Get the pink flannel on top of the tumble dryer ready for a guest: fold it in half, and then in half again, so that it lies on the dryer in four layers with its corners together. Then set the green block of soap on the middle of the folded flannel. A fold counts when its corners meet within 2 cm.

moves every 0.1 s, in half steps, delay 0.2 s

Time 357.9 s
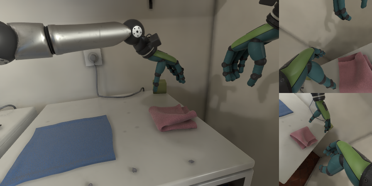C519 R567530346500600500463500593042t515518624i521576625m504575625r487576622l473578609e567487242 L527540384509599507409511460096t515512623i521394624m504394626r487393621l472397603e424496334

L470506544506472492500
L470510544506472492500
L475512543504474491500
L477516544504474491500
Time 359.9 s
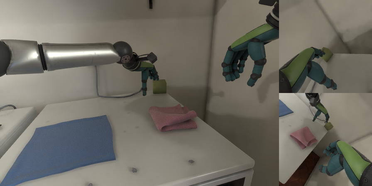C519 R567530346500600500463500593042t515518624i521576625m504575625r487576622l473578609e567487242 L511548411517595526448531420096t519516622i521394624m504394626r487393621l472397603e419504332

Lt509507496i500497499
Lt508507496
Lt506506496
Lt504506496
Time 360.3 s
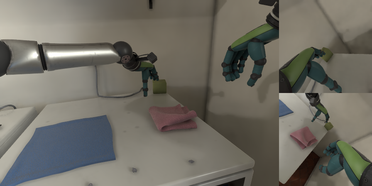C519 R567530346500600500463500593042t515518624i521576625m504575625r487576622l473578609e567487242 L511548411517595526448531420096t530526617i521395624m504394626r487393621l472397603e419504332

Lt507506495
Lt508504496
Lt508503497
Lt508501497
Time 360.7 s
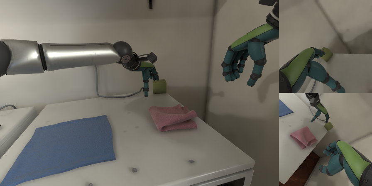C519 R567530346500600500463500593042t515518624i521576625m504575625r487576622l473578609e567487242 L511548411517595526448531420096t538531613i521394624m504394626r487393621l472397603e419504332

L501500498t508503496
L506500492497508501500t506505495
L510498483496520505500t505503496
L516496475493530506500t507503495e496478509
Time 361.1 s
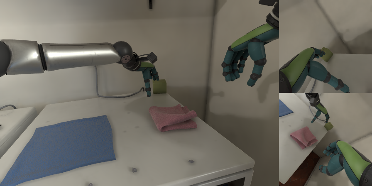C519 R567530346500600500463500593042t515518624i521576625m504575625r487576622l473578609e567487242 L512548410517595526448531420096t549529611i521394624m504394626r487393621l472397603e419504332

L522496468492534507500t506502496
L521498466492534507500
L524498463490536506500t504500498
L524498463490534506500t504500498
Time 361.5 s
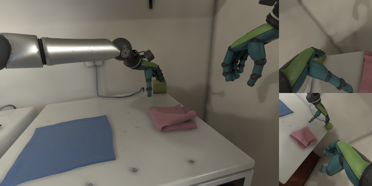C519 R567530346500600500463500593042t515518624i521576625m504575625r487576622l473578609e567487242 L516548404517597517430524433096t557532606i521394624m504394626r487393621l472397603e419500334

L525498461493532506500t504499499
L526498459493532506500t503499499
L526498459493530506500t504499498
L526498459493528506500t505500498
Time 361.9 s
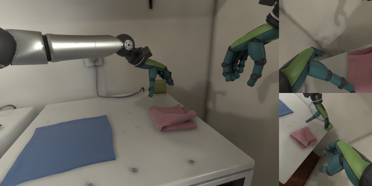C519 R567530346500600500463500593042t515518624i521576625m504575625r487576622l473578609e567487242 L520547397515598508416517449096t561531605i521394624m504394626r487393621l472397603e422499334

L526500459493528506500t502500499
L526504459493526506500t502502498
L528508456493524506500t504504495
L528520456494524504500
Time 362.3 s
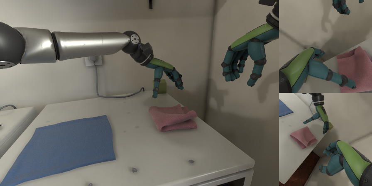C519 R567530346500600500463500593042t515518624i521576625m504575625r487576622l473578609e567487242 L526547387512599500406511467096t567526606i521394624m504394626r487393621l472397603e428498333

L528530456494522504500t507502494
L524532463496516505500t507502494
L518524471498512504500t507501494
L510514483t506502493
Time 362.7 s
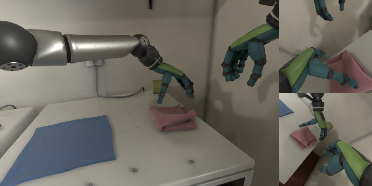C519 R567530346500600500463500593042t515518624i521576625m504575625r487576622l473578609e567487242 L532551377508599494401507484096t572527602i521394624m504394626r487393621l472397603e436500330

Lt506503493
Lt505501495
hold
L500502500t504502494
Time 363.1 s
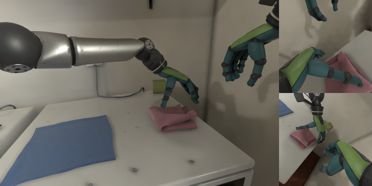C519 R567530346500600500463500593042t515518624i521576625m504575625r487576622l473578609e567487242 L534555373506600492401505490096t583525595i521394624m504394626r487393621l472397603e440501328

L500514500t506501493
L500528500
L499534502t504500496
L497534501t505499494
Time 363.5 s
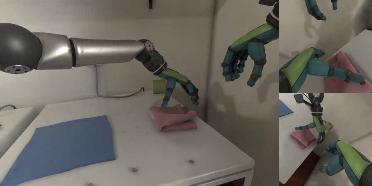C519 R567530346500600500463500593042t515518624i521576625m504575625r487576622l473578609e567487242 L534557373506600492401505490096t589525589i521394624m504394626r487393621l472397603e440501328

L492528498t505500494
L487518498
L483510499t502500497e479502508
L484504497t504500494
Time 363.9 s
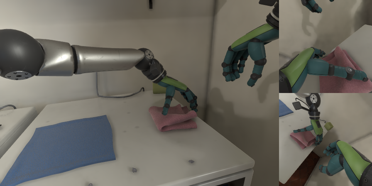C519 R567530346500600500463500593042t515518624i521576625m504575625r487576622l473578609e567487242 L533563373506600492401505490096t595522584i521394624m504394626r487393621l472397603e441504326

L480500500t504500494
L481500498
L483500499t503499496
L489500499t504498495
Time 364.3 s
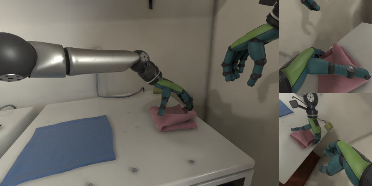C519 R567530346500600500463500593042t515518624i521576625m504575625r487576622l473578609e567487242 L529564373506600493401505490096t600521578i521394624m504394626r487393621l472397603e436505328

L494500499t504498495
Lt504498495
Lt504498495
Lt504498493
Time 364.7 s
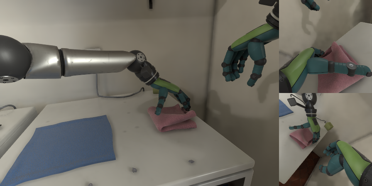C519 R567530346500600500463500593042t515518624i521576625m504575625r487576622l473578609e567487242 L527564373506600493401505490096t604518572i521394624m504394626r487393621l472397603e432505329

Lt504500492
L506498501
L511494501t502501495
L514488502t502502492
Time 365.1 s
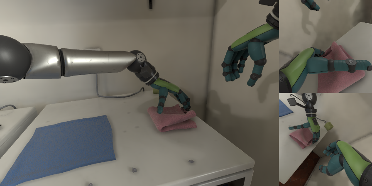C519 R567530346500600500463500593042t515518624i521576625m504575625r487576622l473578609e567487242 L527564373506600492401505490096t610512566i521394624m504394626r487393621l472397603e432506329

L516482508502500496500t502502491
L515474516505500494500t502501493
L511468519507500490500
L504468529510500489500t501499498
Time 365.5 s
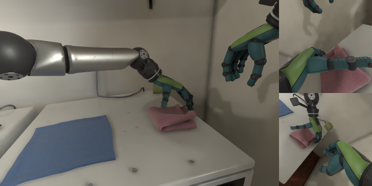C519 R567530346500600500463500593042t515518624i521576625m504575625r487576622l473578609e567487242 L530561374508599493401507490096t613512558i521394624m504394626r487393621l473396602e435504328

L495474538510500487500t502498495
L489482541508498488500t502498494
L486490538506498492500t501499496
L492494523t501499498
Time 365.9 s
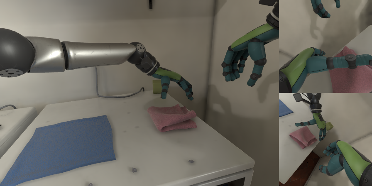C519 R567530346500600500463500593042t515518624i521576625m504575625r487576622l473578609e567487242 L531555381516599500402516490096t615510553i521394624m504394626r487393621l471396602e434503329

L498496508501500498500t501499498
hold
Lt501499497
Lt495504513
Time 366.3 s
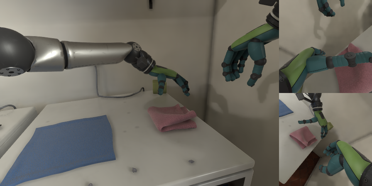C519 R567530346500600500463500593042t515518624i521576625m504575625r487576622l473578609e567487242 L530553385519598502402519490096t617508550i521394624m504394626r487393621l471397603e434502329

Lt473511543
Lt445512560
Lt418503554
Lt430495531
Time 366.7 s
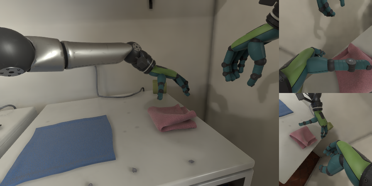C519 R567530346500600500463500593042t515518624i521576625m504575625r487576622l473578609e567487242 L530553385519598502402519490096t601515580i521394624m504394626r487393621l471397603e434502329

hold
hold
Lt491498501
Lt494499500
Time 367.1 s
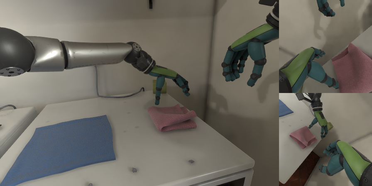C519 R567530346500600500463500593042t515518624i521576625m504575625r487576622l473578609e567487242 L530553385519598502402519490096t522514623i521394624m504394626r487393621l473399604e434502329

L501500498
L505502489501500512500
L510502478500500522500
L516502470501500531500
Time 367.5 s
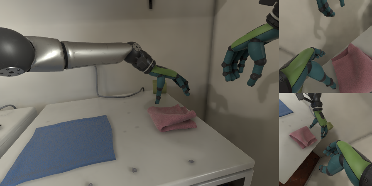C519 R567530346500600500463500593042t515518624i521576625m504575625r487576622l473578609e567487242 L530554385518598502402518490096t515513623i521394624m504394626r487393621l473399604e434502329

L517506468501500536500
L515506474501500531500
L508508477500500522500
L506518483499500515500
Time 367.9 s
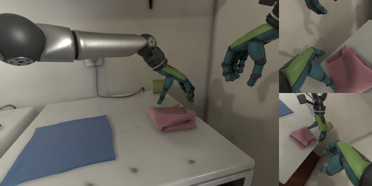C519 R567530346500600500463500593042t515518624i521576625m504575625r487576622l473578609e567487242 L532554378495600502401495490096t515512623i521394624m504394626r487393621l473399604e442497328

L504526486499500511500
L502526490498500508500
L498522495500500504500
L495512496
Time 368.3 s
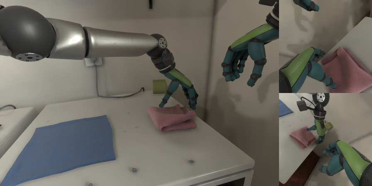C519 R567530346500600500463500593042t515518624i521576625m504575625r487576622l473578609e567487242 L533559375484599502402484490096t515512623i521394624m504394626r487393621l473399604e450495325

L487506498
L487502500
L487500498
L487496498
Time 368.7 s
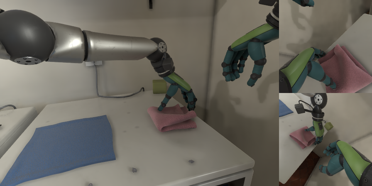C519 R567530346500600500463500593042t515518624i521576625m504575625r487576622l473578609e567487242 L531561374483598502402483490096t515512623i521394624m504394626r487393621l473399604e449497325

L486494498
L486492498e476494513
L487490498
L489490499499500497500
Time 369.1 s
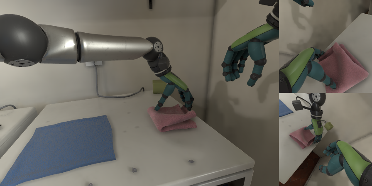C519 R567530346500600500463500593042t515518624i521576625m504575625r487576622l473578609e567487242 L528560374483598502402483490096t515512623i521394624m504394626r487393621l473398604e444498327

L492492498
L496496500
hold
hold
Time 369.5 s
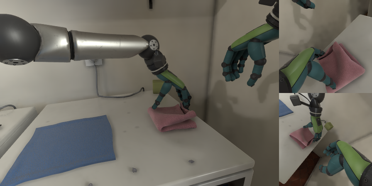C519 R567530346500600500463500593042t515518624i521576625m504575625r487576622l473578609e567487242 L526558374484599502402484490096t515512623i521394624m504394626r487393621l473398604e439497330

L504500502t500492502i500504502m500505500r500505500l499505503
L506500501501500498500
L506500501t500493501i500505501m500504500r500505500l500505502
L506502501i500502500m500505500r500505500l500505502
Li500500499r500505500l500505502
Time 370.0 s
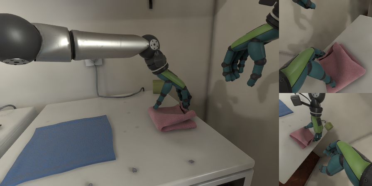C519 R567530346500600500463500593042t515518624i521576625m504575625r487576622l473578609e567487242 L527558374484599502402485490094t515507624i521398626m504398625r487397621l472403606e440497329

L507500499m500505500r500505500l500506501
L506500501m500505500r500505500l500505500
L506500501501500498500t500499499i500496498m500505500r500505500l500503500
L504500502t500496500i500493498m500505500r500505500l499499499
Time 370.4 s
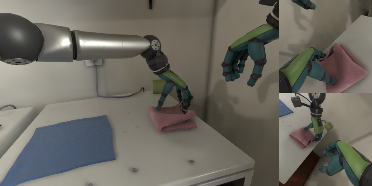C519 R567530346500600500463500593042t515518624i521576625m504575625r487576622l473578609e567487242 L528558374485599502402485490084t515503625i521405627m504403625r487403621l473411609e441497329

L504500502t500495500i500492498m500505500r500505500l499497498
L506500501t500495500m500505500r500505500l499496498
L507500499t500496500m500505500r500505500l499494498
L506500501499500497500t500496500m500505500r500505500l499492498
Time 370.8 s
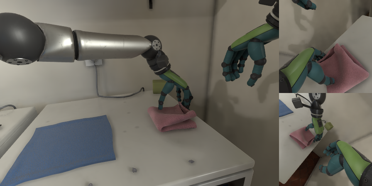C519 R567530346500600500463500593042t515518624i521576625m504575625r487576622l473578609e567487242 L529559374485599502402486490079t515500625i521401626m504410625r488410621l473418611e442497328

L506500501t500496500i500499500m500505500r500505500
L506502501t500496500m500505500r500505500
L506500501t500496500m500505500r500505500
L506500501t500496500m500505500r500505500
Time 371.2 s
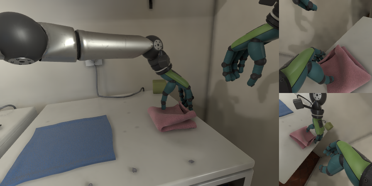C519 R567530346500600500463500593042t515518624i521576625m504575625r487576622l473578609e567487242 L531559374486599502401487490073t515494625i521397625m504416625r488416621l473412609e444497328

L504500500501500498500t500496500m500505500r500505500
L504500502502500496500t500496500m500505500r500505500
L501502503500500496500t500496500m500505500r500505500
L501502498501500494500t500496500m500505500r500505500
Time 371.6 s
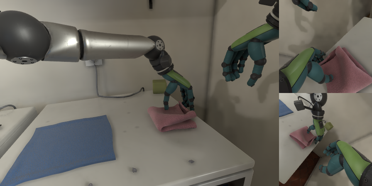C519 R567530346500600500463500593042t515518624i521576625m504575625r487576622l473578609e567487242 L532559374487599502401487490065t515490625i521398625m504422626r488423621l472410609e446496327

L501502498501500494500t500497500m500505500r500505500
L502500501501500494500t500497500m500505500r500505500
L502500501501500494500t500497500m500505500r500505500
L502500501501500494500t500497500m500505500r500505500
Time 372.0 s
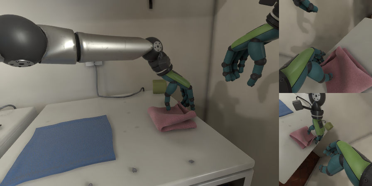C519 R567530346500600500463500593042t515518624i521576625m504575625r487576622l473578609e567487242 L533559374491600503401491490057t515485625i521398625m504429626r488429621l472410609e443498327

L502500501500500496500t500497500m500506500r500505500
L503500499500500496500t500497500m500506500r500505500
Lt500497500m500506500r500505500
L502500501501500498500t499496500m500506500r500505500
